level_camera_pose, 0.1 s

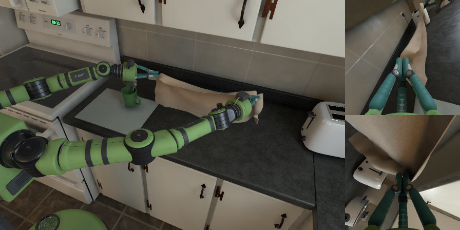R 337 542 722, 75 10 66, -54 -49 69, 4. L -67 548 901, 99 12 6, 4 14 -99, 3. Camera 774, 1 66 75, 100 -2 0
R584635431575510566446451569004 L483637475599512506504514401003

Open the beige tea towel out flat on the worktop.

R584635431575510566446451569000 L483637475599512506504514401000
